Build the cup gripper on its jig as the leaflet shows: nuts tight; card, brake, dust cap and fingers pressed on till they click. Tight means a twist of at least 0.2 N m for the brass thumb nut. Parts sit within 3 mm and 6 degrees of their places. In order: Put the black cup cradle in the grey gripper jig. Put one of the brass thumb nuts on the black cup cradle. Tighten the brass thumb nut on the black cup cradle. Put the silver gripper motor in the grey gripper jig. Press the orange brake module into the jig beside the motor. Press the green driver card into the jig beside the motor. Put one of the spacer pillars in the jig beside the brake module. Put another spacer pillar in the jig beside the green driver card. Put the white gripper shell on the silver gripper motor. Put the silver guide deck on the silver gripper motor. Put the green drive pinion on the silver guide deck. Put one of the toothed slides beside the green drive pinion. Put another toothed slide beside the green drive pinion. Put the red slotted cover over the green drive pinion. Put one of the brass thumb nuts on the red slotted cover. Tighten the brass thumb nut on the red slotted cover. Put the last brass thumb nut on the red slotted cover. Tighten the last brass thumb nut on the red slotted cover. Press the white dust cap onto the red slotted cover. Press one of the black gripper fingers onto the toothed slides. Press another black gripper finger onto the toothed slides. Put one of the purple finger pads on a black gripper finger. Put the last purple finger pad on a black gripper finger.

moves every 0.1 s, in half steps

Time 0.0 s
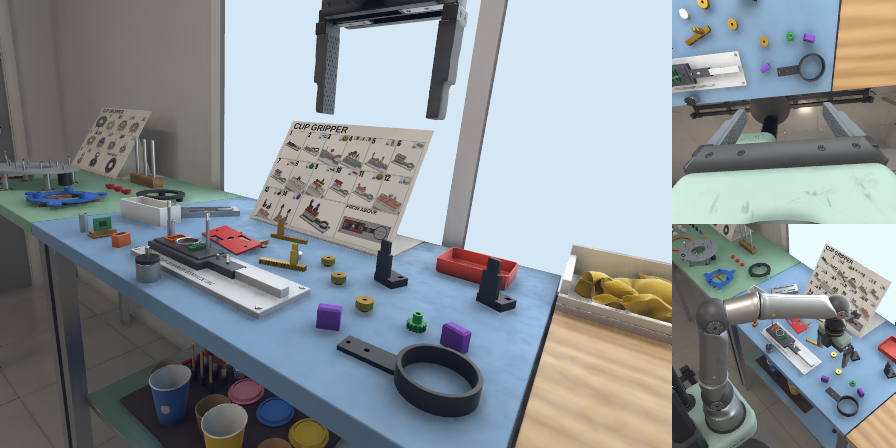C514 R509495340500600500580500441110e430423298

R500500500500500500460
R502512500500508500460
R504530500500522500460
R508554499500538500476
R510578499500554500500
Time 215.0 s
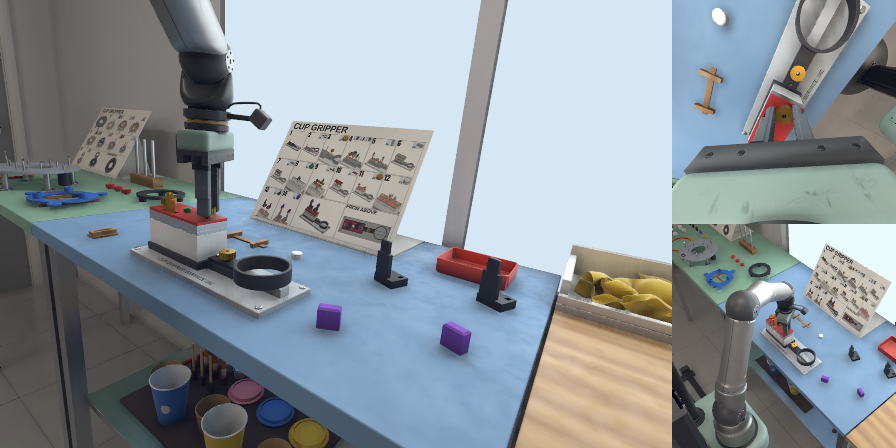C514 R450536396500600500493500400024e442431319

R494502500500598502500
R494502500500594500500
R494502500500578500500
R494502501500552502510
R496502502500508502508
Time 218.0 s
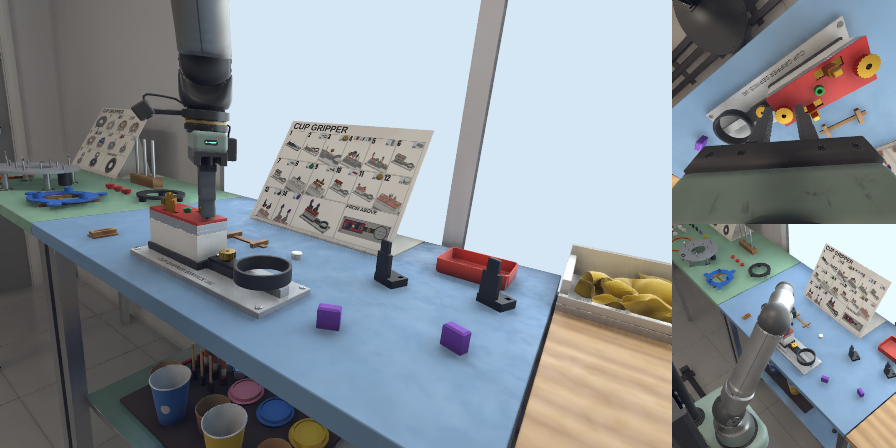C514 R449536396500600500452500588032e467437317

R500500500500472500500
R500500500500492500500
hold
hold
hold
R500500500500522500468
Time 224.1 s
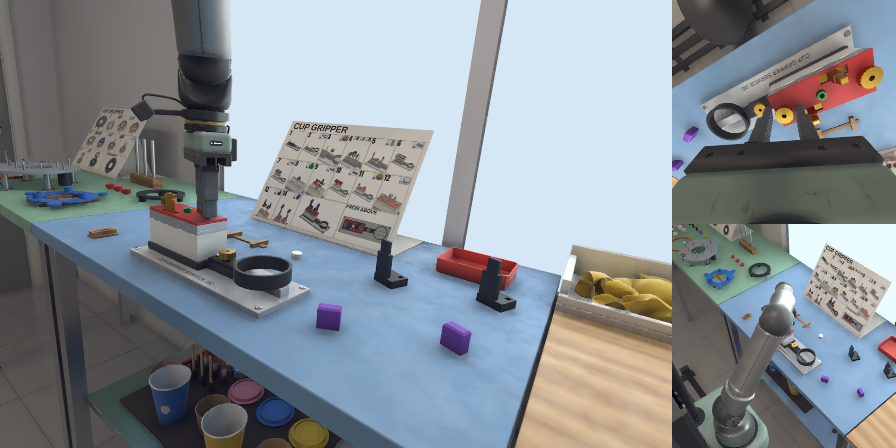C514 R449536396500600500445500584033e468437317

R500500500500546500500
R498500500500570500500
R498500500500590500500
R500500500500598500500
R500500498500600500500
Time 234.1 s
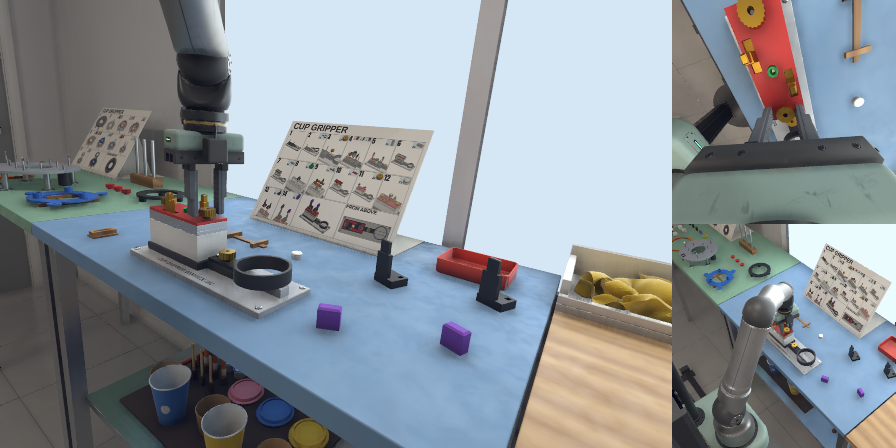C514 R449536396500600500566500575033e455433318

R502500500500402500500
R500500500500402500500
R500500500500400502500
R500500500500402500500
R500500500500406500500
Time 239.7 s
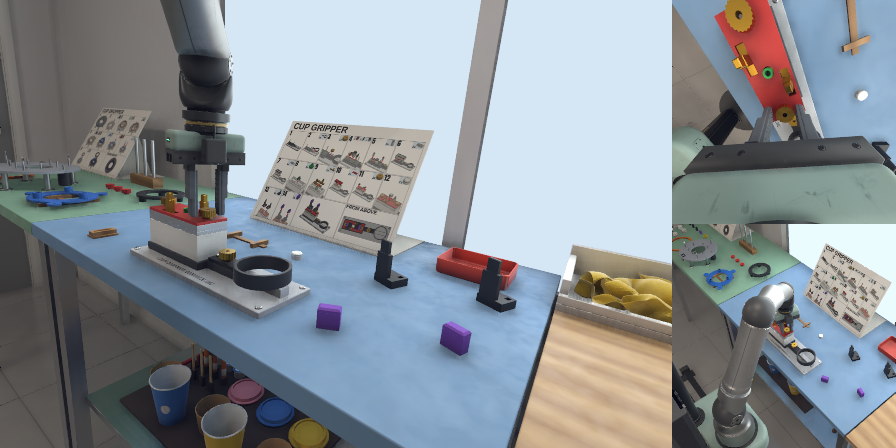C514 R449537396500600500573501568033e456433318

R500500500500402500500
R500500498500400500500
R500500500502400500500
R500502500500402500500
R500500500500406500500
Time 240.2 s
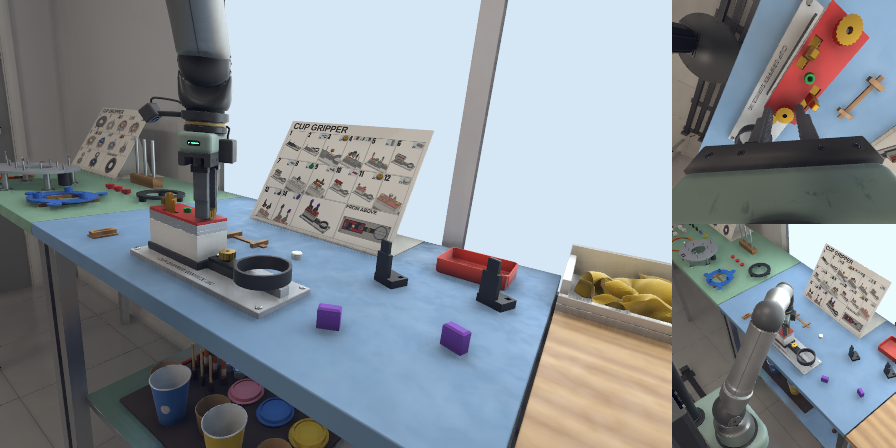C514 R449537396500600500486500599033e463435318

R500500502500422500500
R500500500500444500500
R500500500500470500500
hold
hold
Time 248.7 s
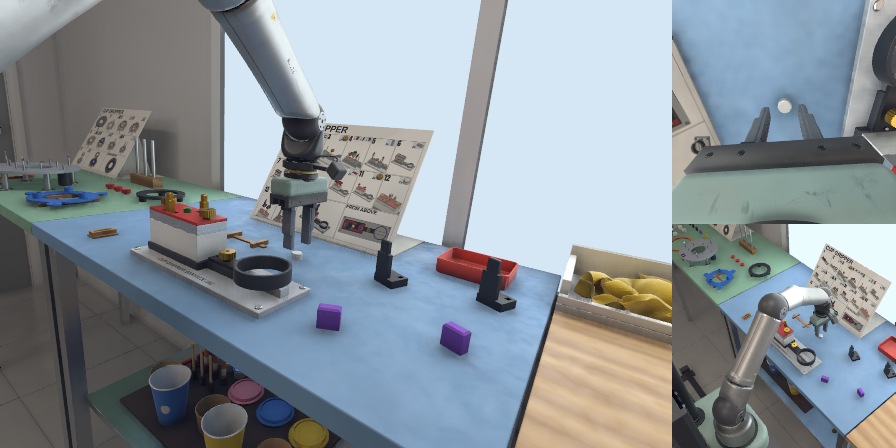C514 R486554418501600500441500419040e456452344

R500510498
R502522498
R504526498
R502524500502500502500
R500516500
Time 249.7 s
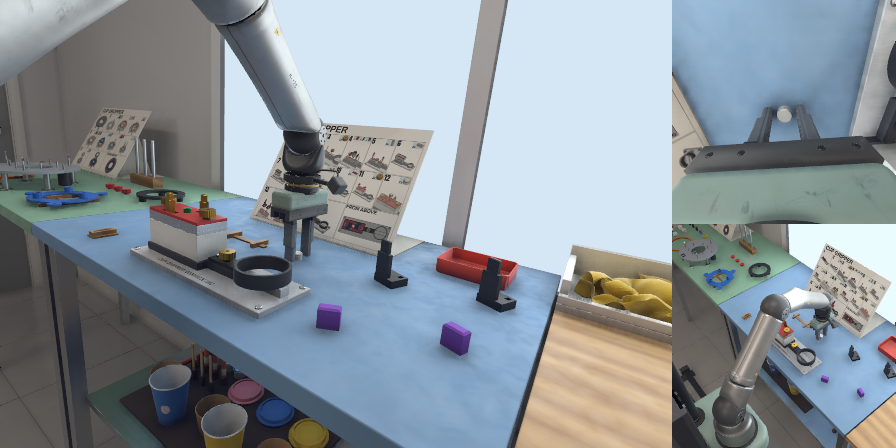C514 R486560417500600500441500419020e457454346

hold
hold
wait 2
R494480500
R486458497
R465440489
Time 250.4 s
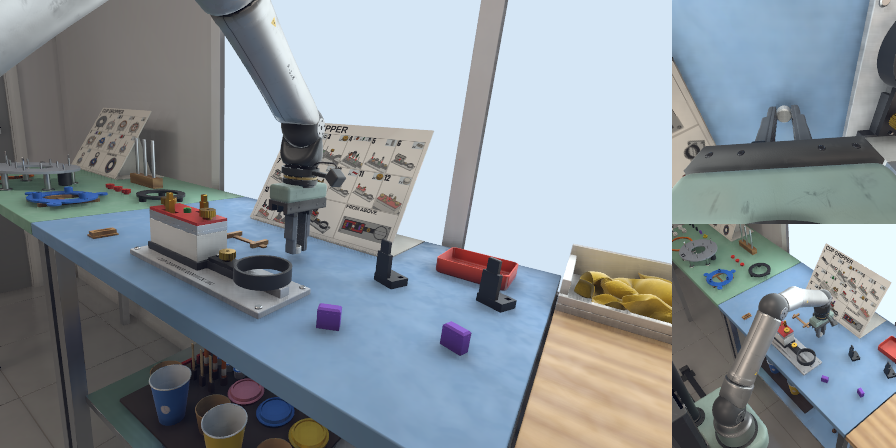C514 R484555417500600500441500419021e456451344

R443432483
R429426482e465452457
R425426480
R425426480
R423428480500498500500
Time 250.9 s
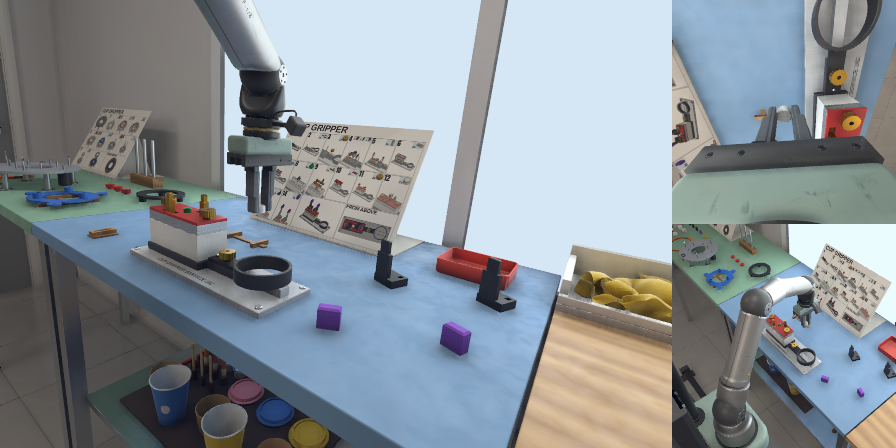C514 R466535412500600501441501419021e445439332

R420438477
R414452477
R413476479
R421502479
R443522485
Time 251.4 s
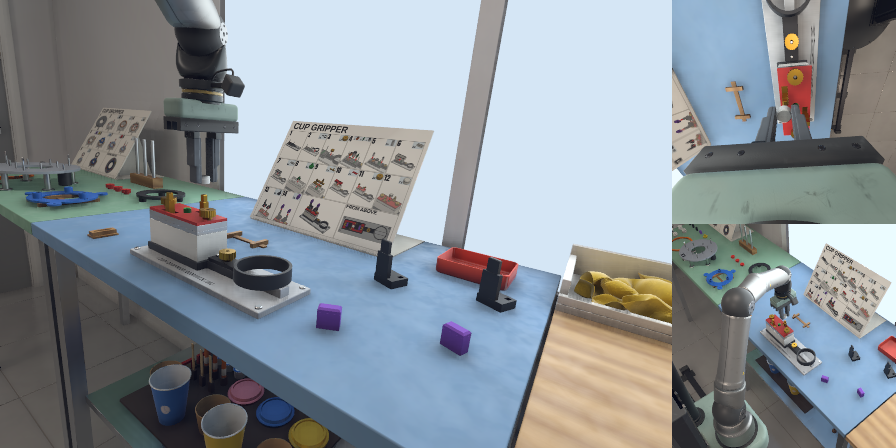C514 R443525406500600501442501419021e436432322

R467532491
R484538497
R494536500
R500526500
R502512500
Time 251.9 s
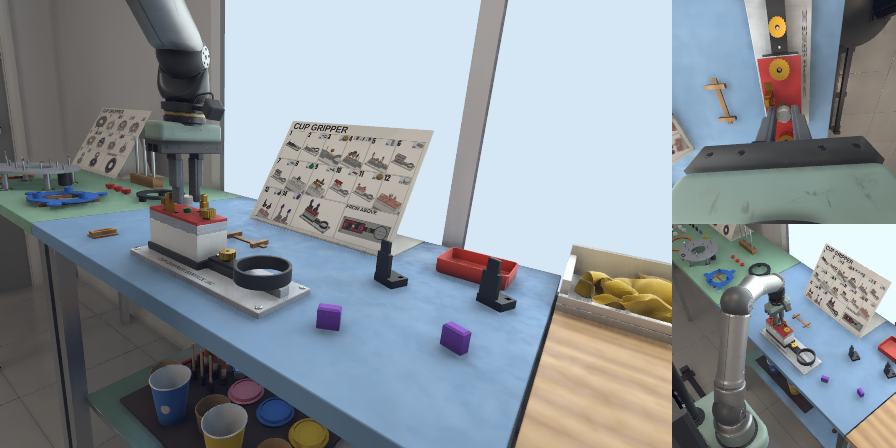C514 R438534405500600500442500418021e435433324

hold
R500500500
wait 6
R502502500
R502506500
R502508500
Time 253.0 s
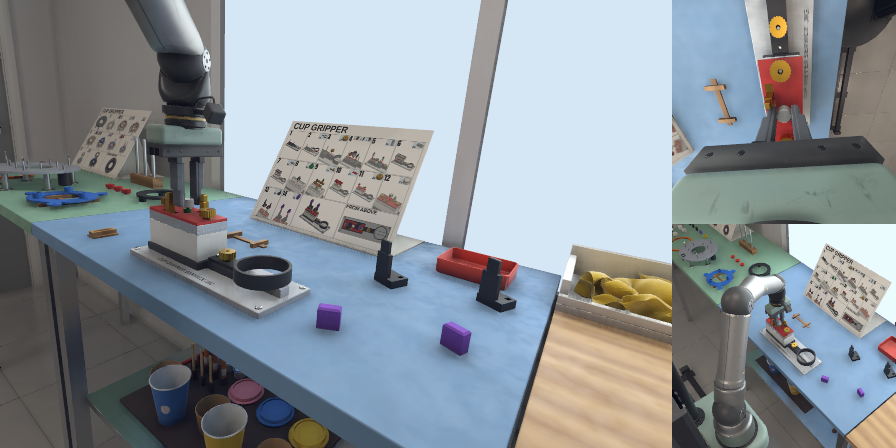C514 R438535405500600501442501418021e435433325

R500508500
R500510500
R500508500
hold
hold
R500504500
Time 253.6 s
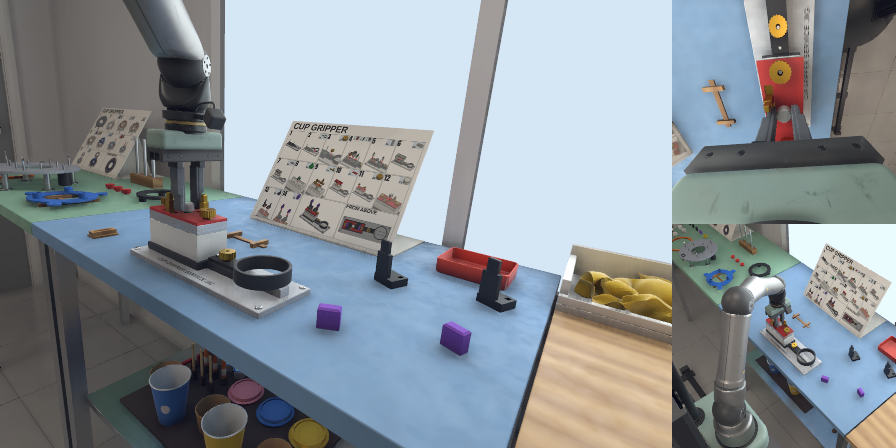C514 R438537405500600501442501418021e435434326

R500510500
R500510500
R500514500
R500516500
R500518500
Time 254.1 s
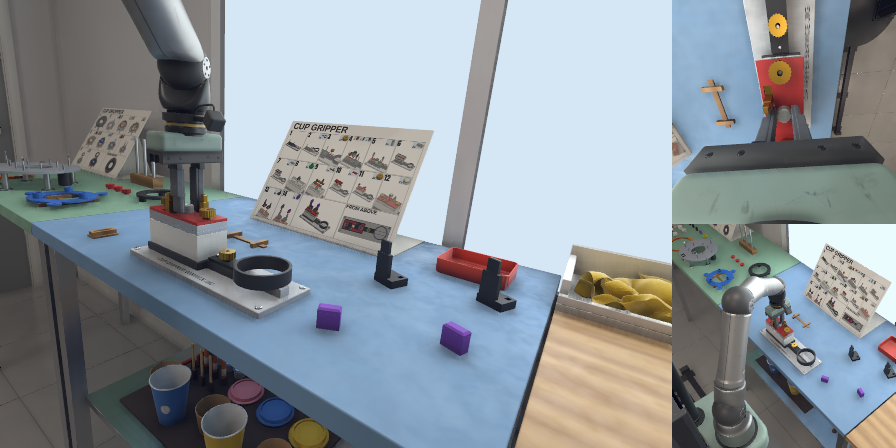C514 R438538405500600501442501418021e435434326

R500518500498498500500
R500516500
R500510500
R500504500
R500498500
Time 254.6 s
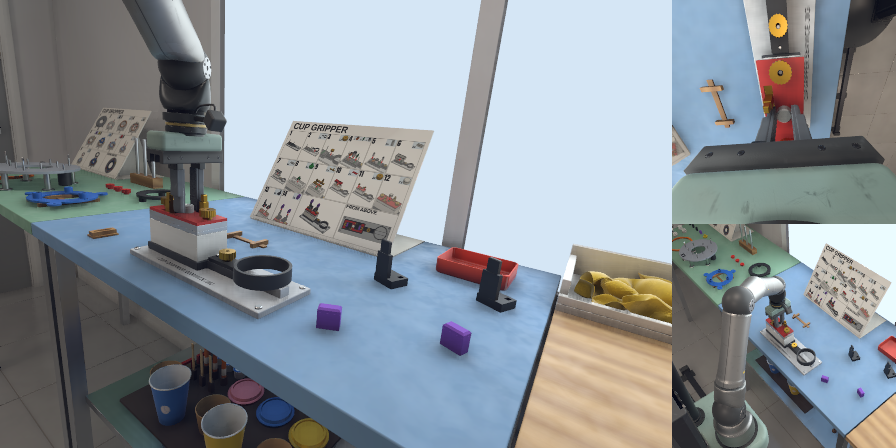C514 R438538405500600500443500418021e435434326

R500494500
R500492500
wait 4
R500496498
R500500498500498500510
hold
hold
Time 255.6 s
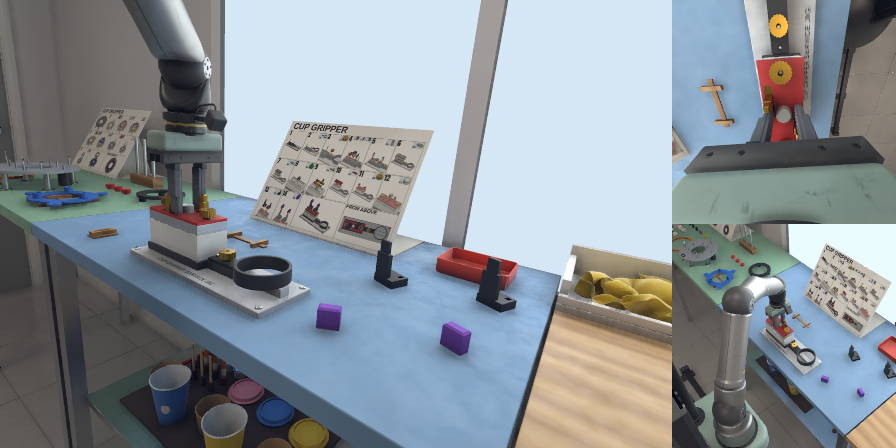C514 R438537404500600500443500418031e435434326

hold
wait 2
R500478500
R504456498500500500533
R531448495500494500500
R561452493500486500500
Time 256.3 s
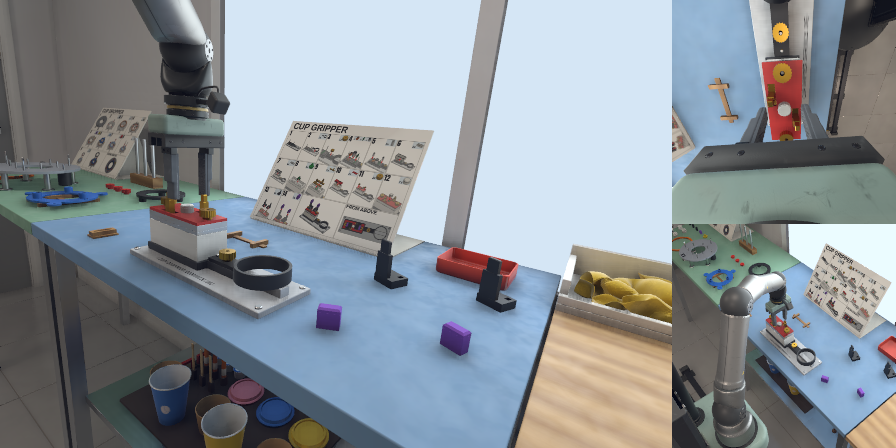C514 R439531404500600500444500417048e436432322

R585472489500478500500
R600494484500474500500
R608506485500474500500
R608510485500474500500
R606512485500472500500
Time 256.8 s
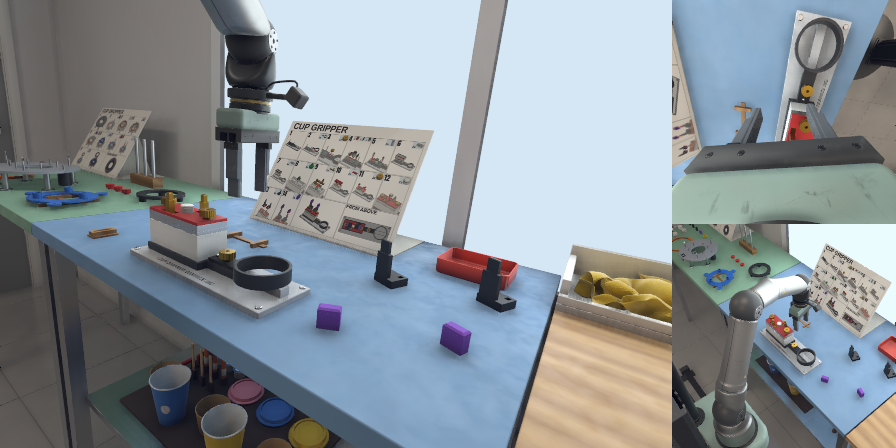C514 R468527400500600500466500406064e445432321

R606512485500472500500
R606512483500474500500
R608510485500474500500
R608512485500474500500
R606512485500472498500
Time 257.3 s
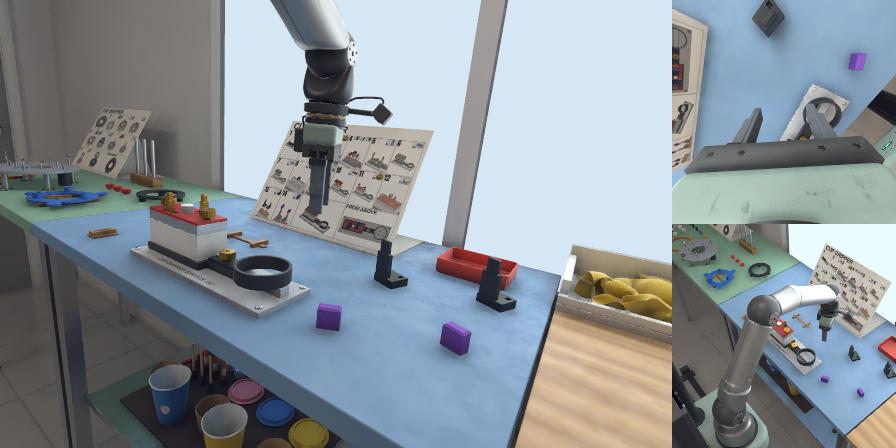C514 R498530395499600500492500400064e458436323

R606510483500472498500
R608510483500474500500
R608512485500474500500e564534503
R606512485500474500500
R606512485500474500500
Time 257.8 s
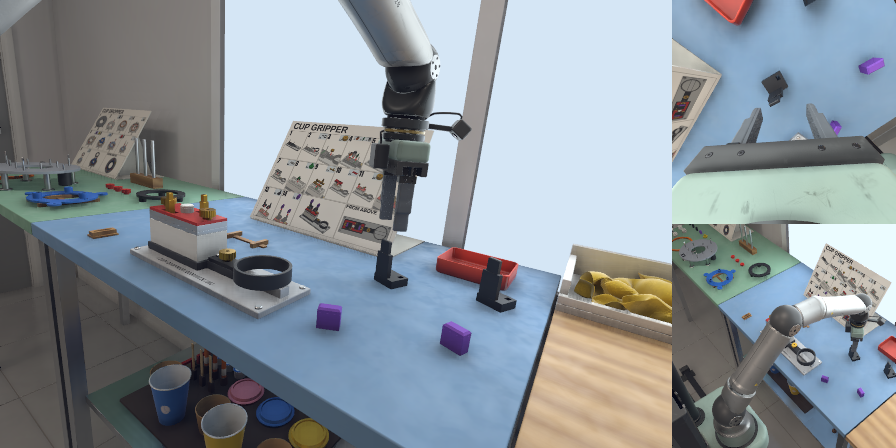C514 R528533391499600500518500402064e475445325

R606512485500472498500
R606512485500472498500
R606510485502474500500
R602510484502476500500
R594510486500478498500
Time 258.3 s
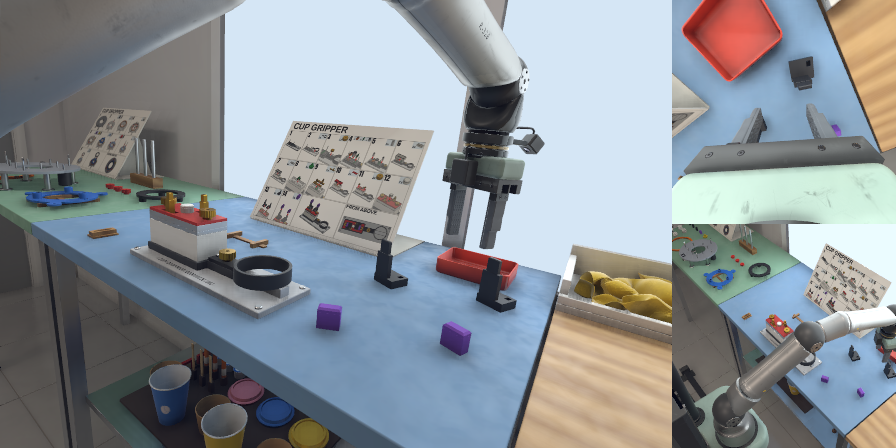C514 R558536386499600500543500410064e492461326

R573510490500482498500
R553508492500486500500
R529502494
R512502499500498498500
hold
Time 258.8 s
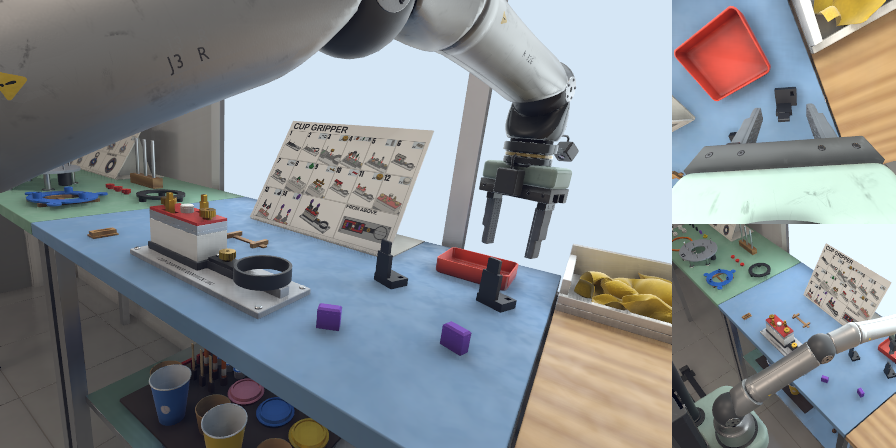C514 R570538384500600500553500415064e500472328

R500500500500500500500
hold
hold
hold
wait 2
R498518498
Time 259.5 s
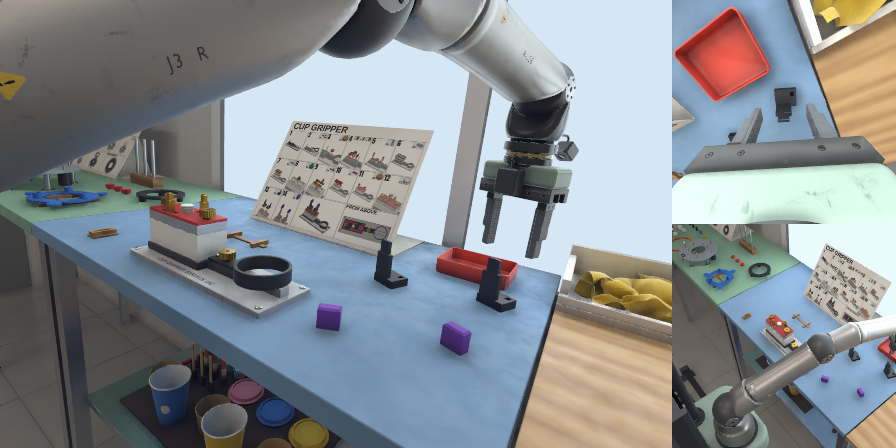C514 R570538384500600500553500415064e500472328

R498538496500502500500
R498546496
R500550498
R500552500
R500552500
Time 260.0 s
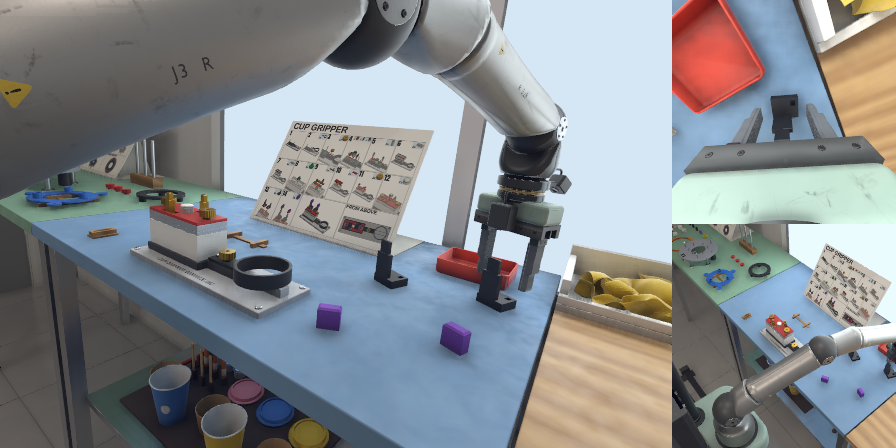C514 R570552384500600500552500415064e501474328

R500548500
R500542500
R500528500
R500510500
hold
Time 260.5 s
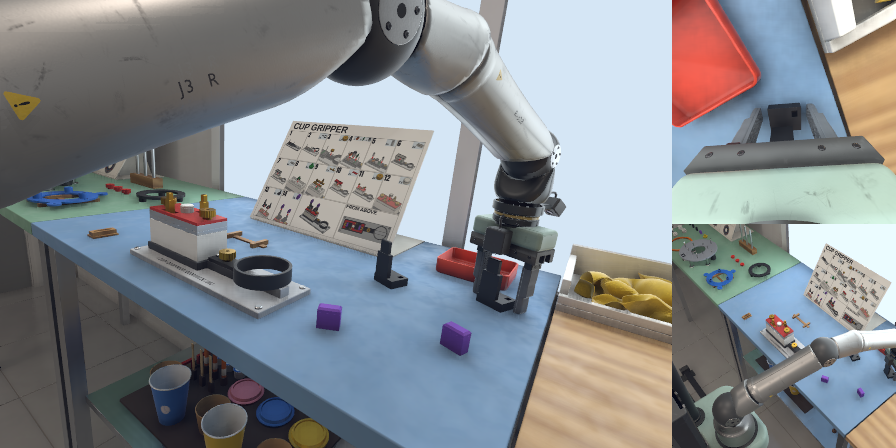C514 R570560384500600500552500415064e503477329

R500500500500500500460
R500500500500500500460
R500500502500500500460
R500500502500500500490
R500500500500500500490
R500500500500500500490
hold
R500500500
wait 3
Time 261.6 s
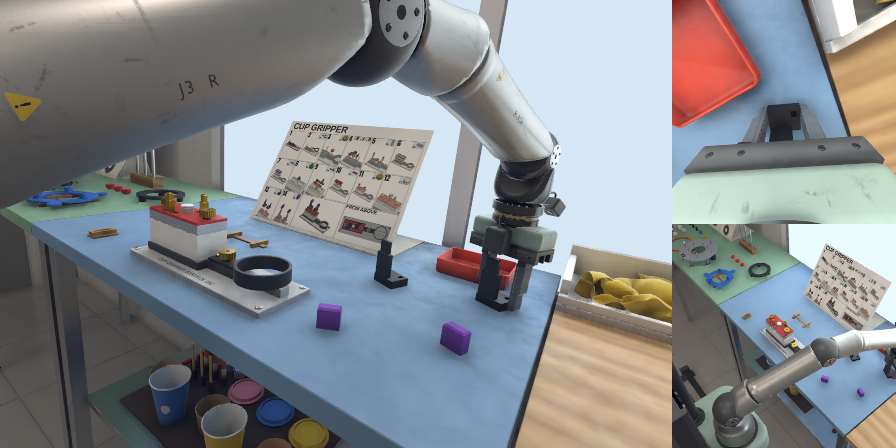C514 R570560384500600500552500415044e503477329

R494482500500496500500
R482462502500492500500
R455450506500480500500
R429450512500468500500
R413448513500462500500
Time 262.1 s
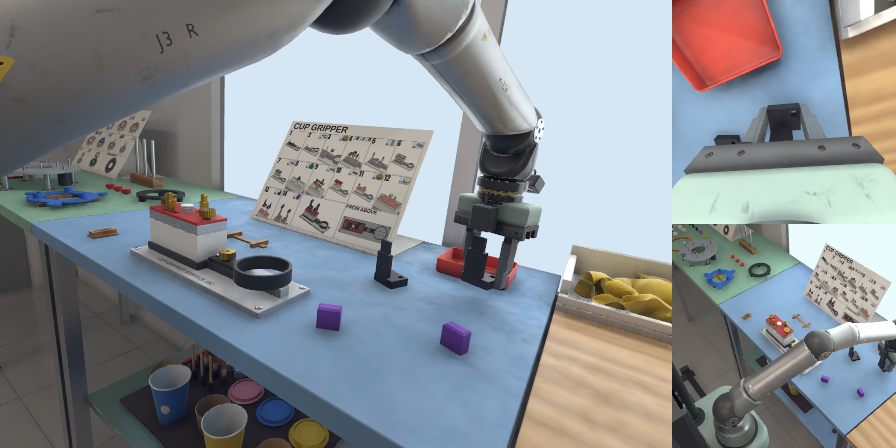C514 R561550385500600500564500423044e496466327

R407448512498460500500
R407448512498458502500
R406450514500458502500
R405458514500458500500
R401468514500456500500
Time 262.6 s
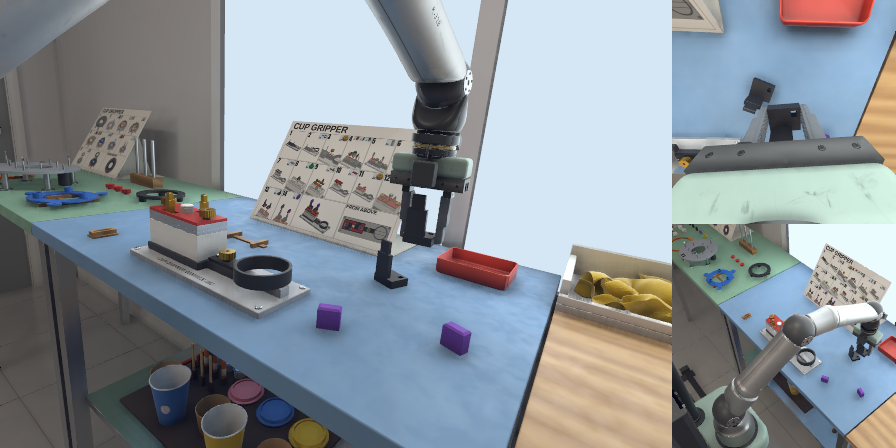C514 R534537389501600500589499455044e482448321

R398476516498454502500e461464481
R398482516498454502500
R396486515500454502500
R394486515500454500500
R396486515500452500500
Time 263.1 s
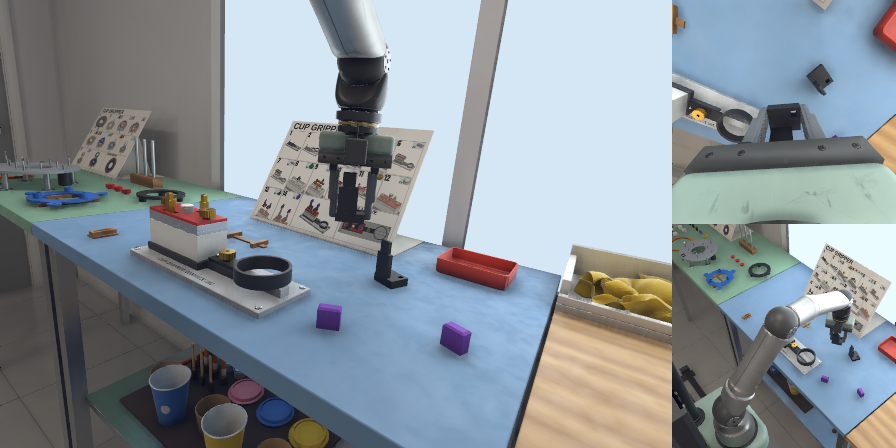C514 R505532393501600500600499498044e470439317

R396486515500452502500
R396486515500454502500
R394486515500454500500
R396484515500454500500
R396484515500454502500
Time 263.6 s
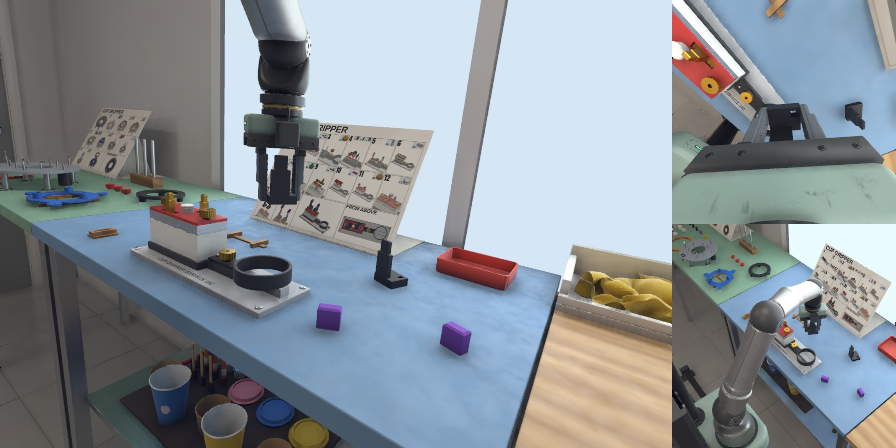C514 R476528398501600500590499543044e461434316

R396486515500454502500
R396488515500454500500
R402490516500458500500
R415494513500462500500
R439508509500472500500
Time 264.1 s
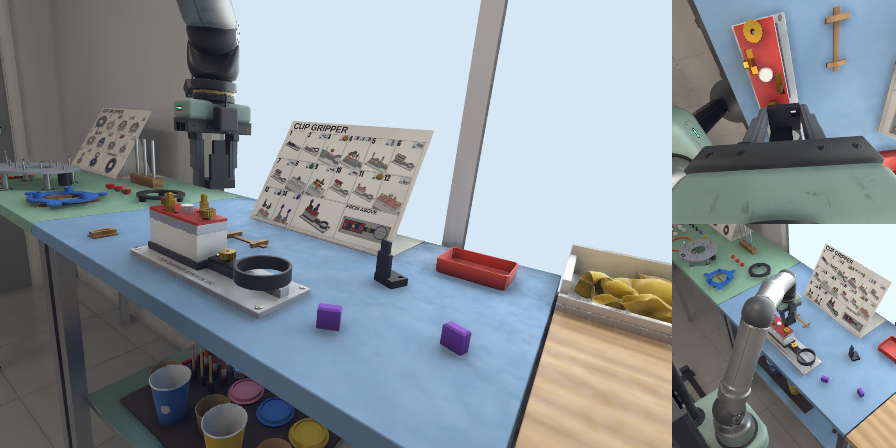C514 R449525402501600500564500576044e454433318

R461518505500484502500
R484516503500492502500
R496510500
R500504500
hold
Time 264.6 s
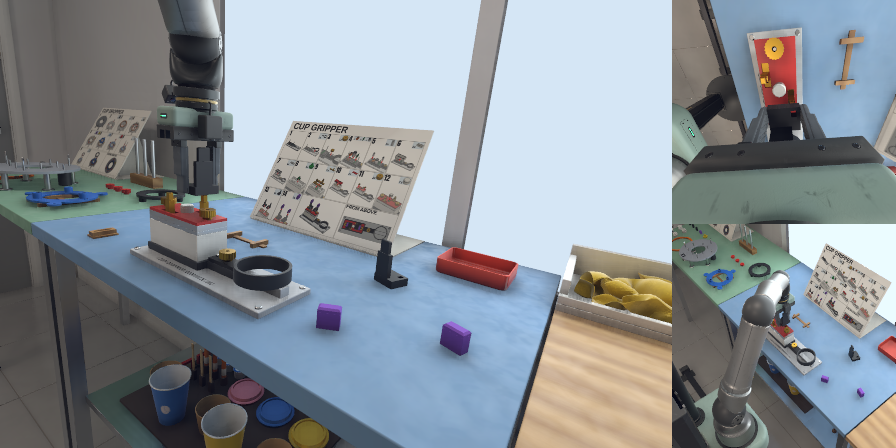C514 R444528403500600500558500581044e454434320

hold
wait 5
R500502500
R500504498
R500508498
R500510500
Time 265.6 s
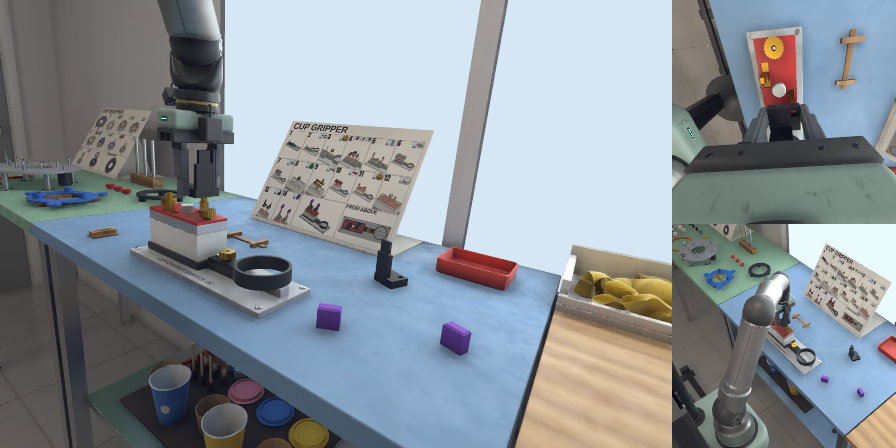C514 R444529402500600500558500581044e454434320

R500510502
R500510500
R500512500
R500508500
hold
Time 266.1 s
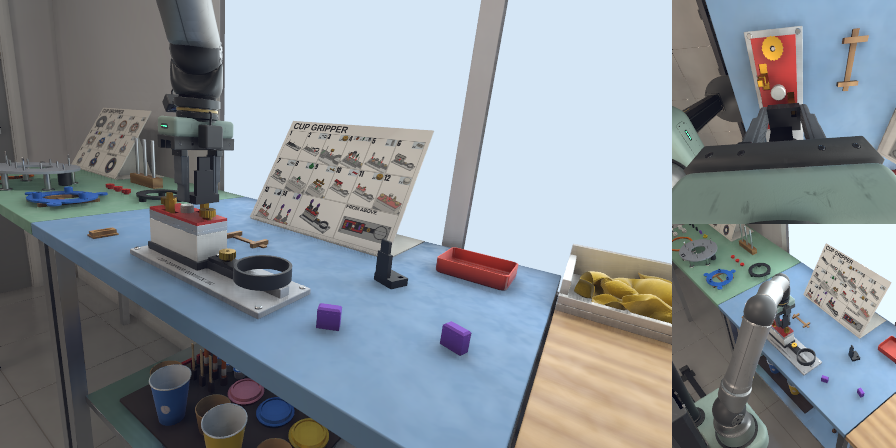C514 R444532403500600500558500581044e455435321

hold
R500506500
R500510500
R500512500
R500518500
R500520500
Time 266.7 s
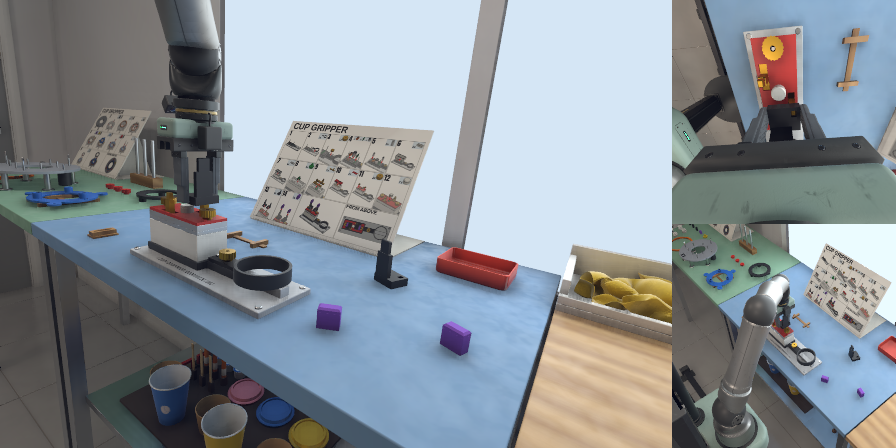C514 R443532403500600501558499581044e454435322

R500522500498502500500
hold
hold
R502514500
R502506500
R500500500
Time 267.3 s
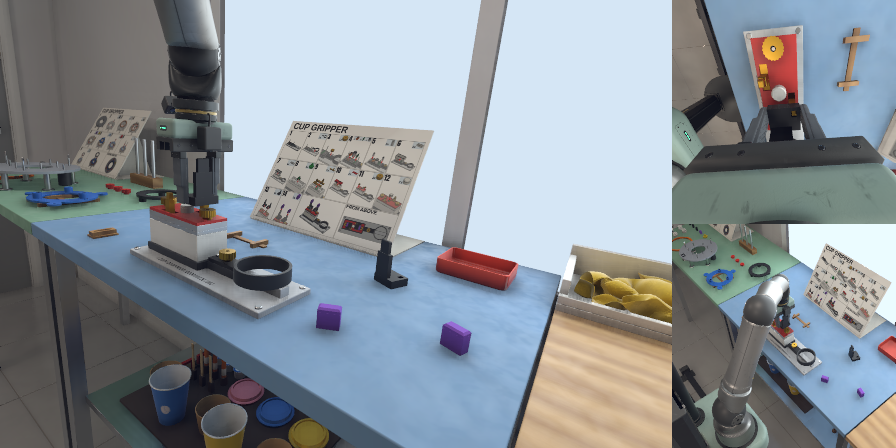C514 R443532402501600500558499581044e454435322

R500494500
R500494500500500500500
hold
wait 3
R500498500
R500500500500500500510
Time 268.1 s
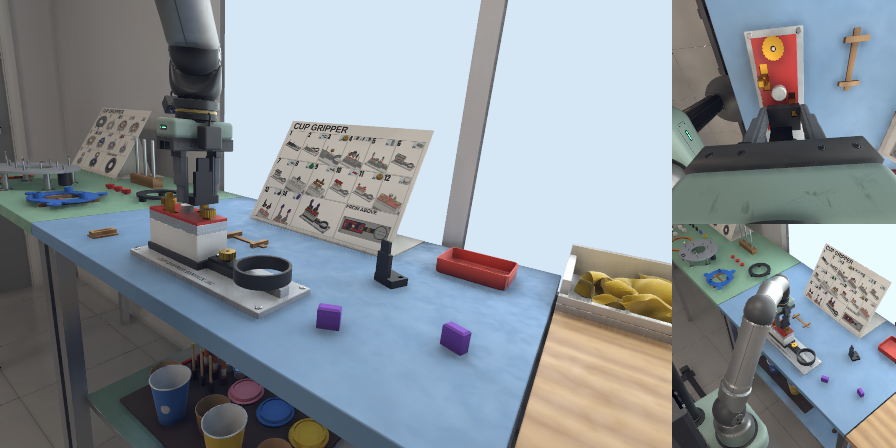C514 R443532402500600500559500581047e454435322

R500500500500500500509
hold
hold
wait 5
R500480500
R500454500
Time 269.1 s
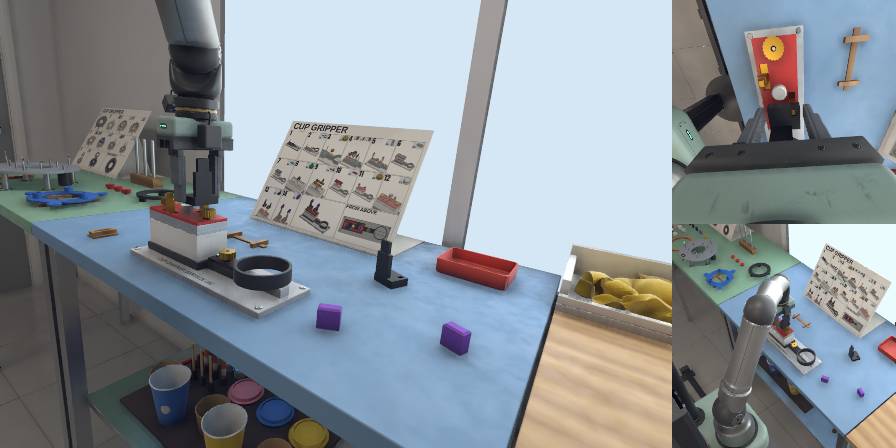C514 R443532402500600500559500581053e454434321

R500432500
R504422500500502500510
R522426500500514500500
R544440498500528500500
R573466496500546500500
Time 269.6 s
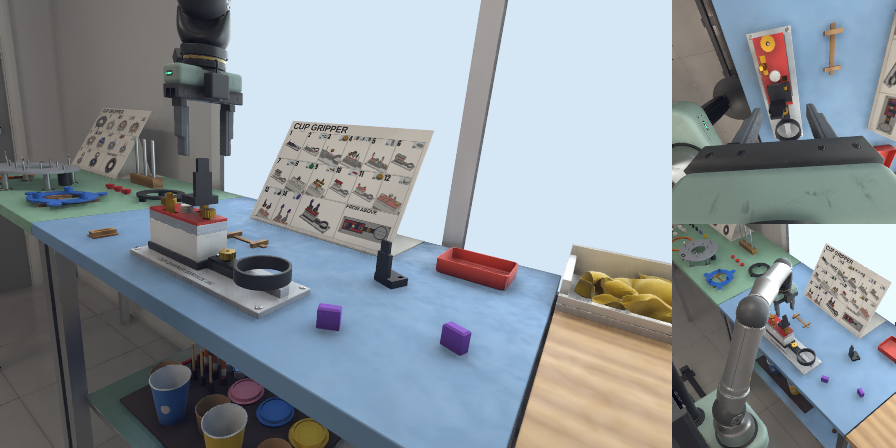C514 R447513402500600500565500576063e452431315

R595492494500562500500e525504494
R605514495500566500500e530508502
R605526495500566500500
R597532496500564500500
R597538494500562500500
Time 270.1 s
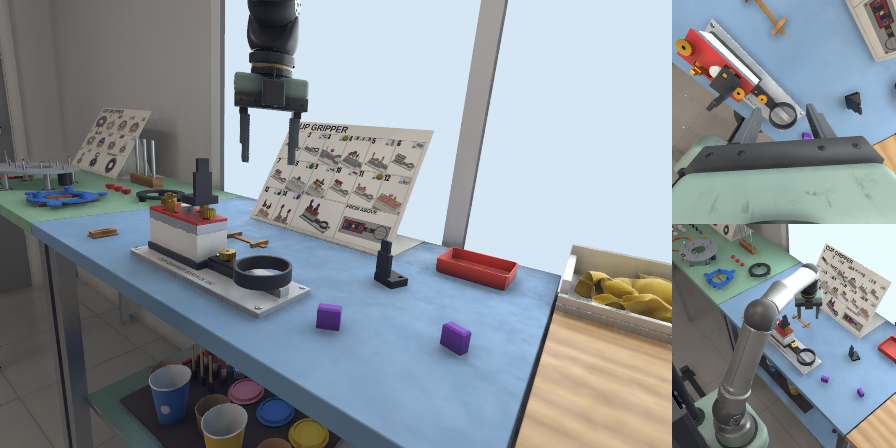C514 R476515401500600500598500521063e459433315

R599542494500562498500
R597542494500562498500
R597542496500562500500
R597542496500562500500
R597540494500560500500
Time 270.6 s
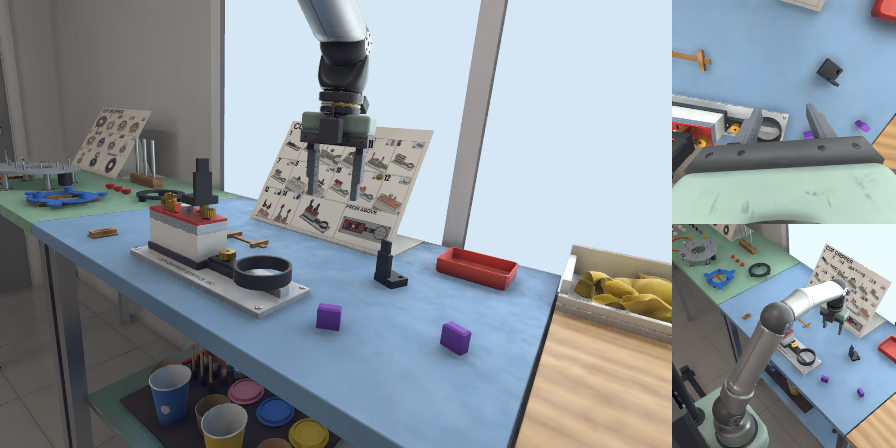C514 R501525399500600500594500467063e468440321

R595540494500560498500
R589538495500558498500
R579534496500552498500
R565526495500540500500
R546518498502528500500
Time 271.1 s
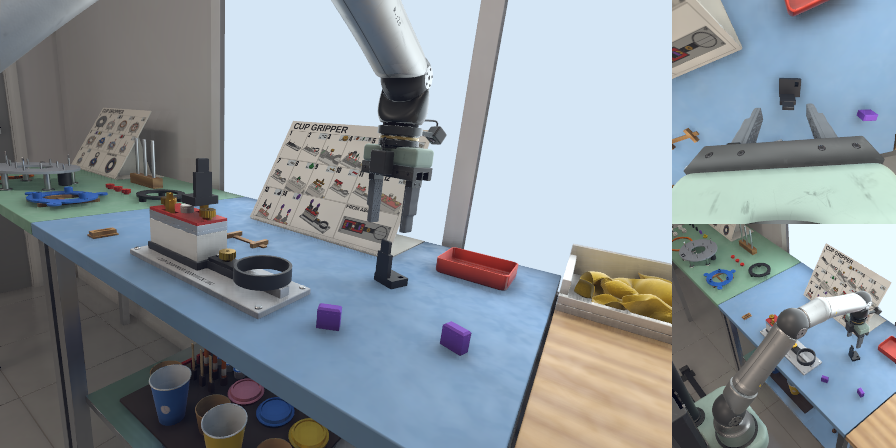C514 R526536398500600499561500421063e478449327

R524510498502516498500
R510504499500506498500
R502502500
hold
hold
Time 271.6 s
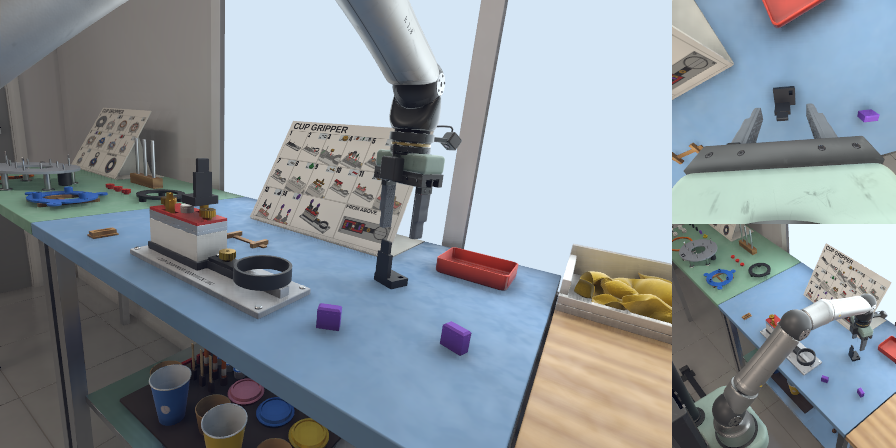C514 R530538398500600500555500417063e479451328

hold
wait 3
R500518500
R500538500
R500548500
R500550500
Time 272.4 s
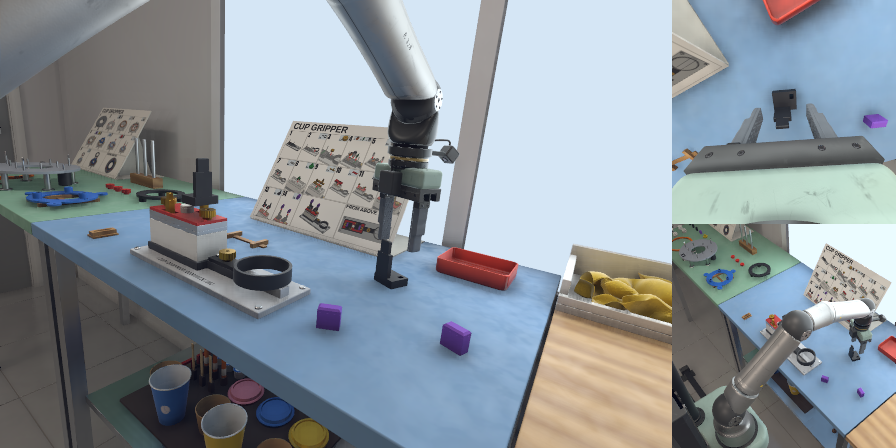C514 R530544398500600500555500417063e481453329

R500552498
R500552500
R500546500
R500542500
R500526500
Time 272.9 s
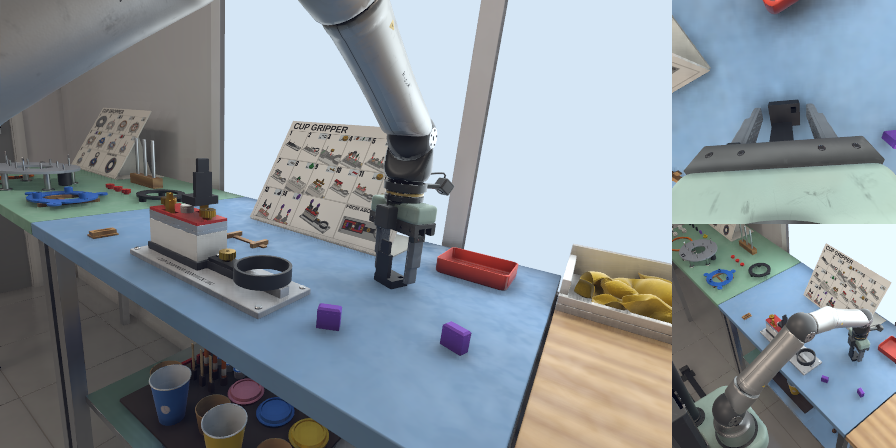C514 R530558397500600500555500417063e483457333

R500512500
R500504500
hold
R500500500500500500460
R500498500500500500460
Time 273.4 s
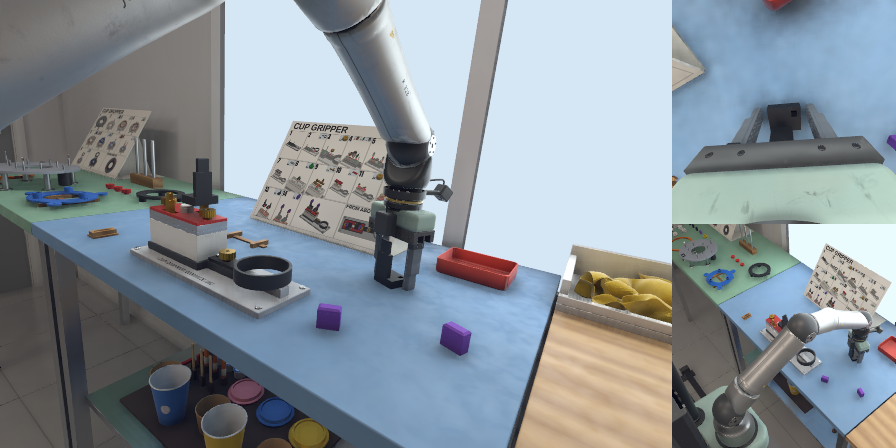C514 R530560397500600500555500417063e483458333

R500498500500500500460
R500500500500500500490
R500500500500500500490
R500500500500500500490
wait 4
R494480501500502500500
R482460502500506500500
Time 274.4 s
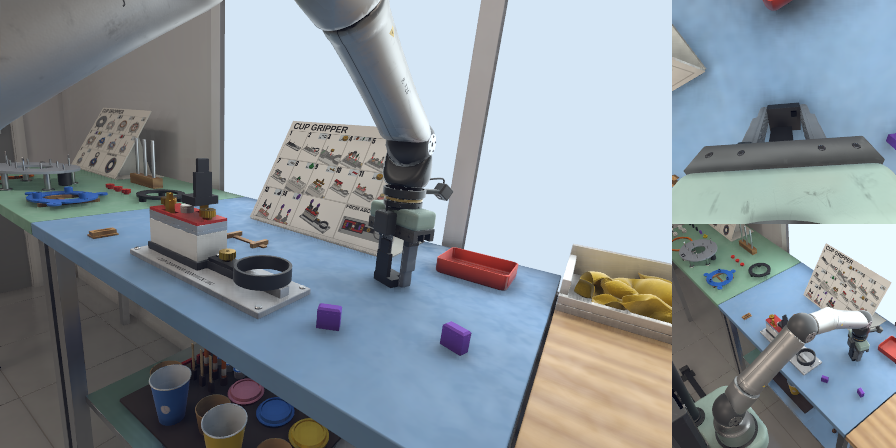C514 R530558398500600500555500416044e483457333

R455448504500514500500
R433444506500524500500e457456484
R419440507500530500500
R413440509500530502500
R411442509498530502500
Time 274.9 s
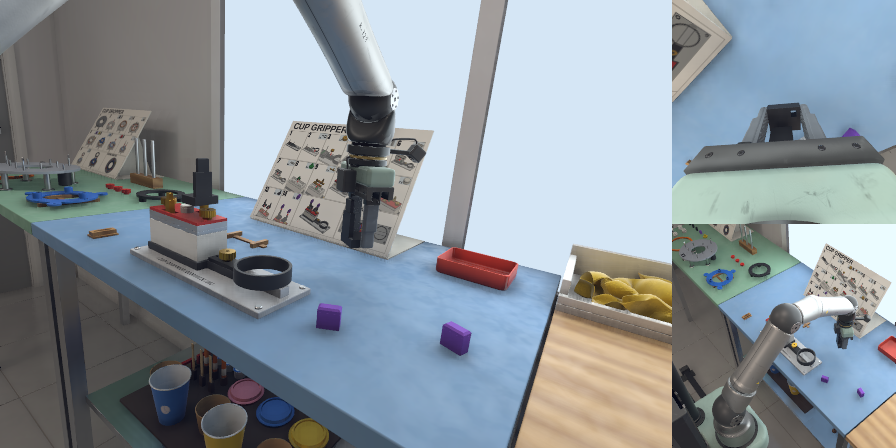C514 R511542399500600500535500406044e470445328

R411440509498532500500
R411440509500532500500
R413440509500530500500
R413442509500530502500
R413440509500532502500
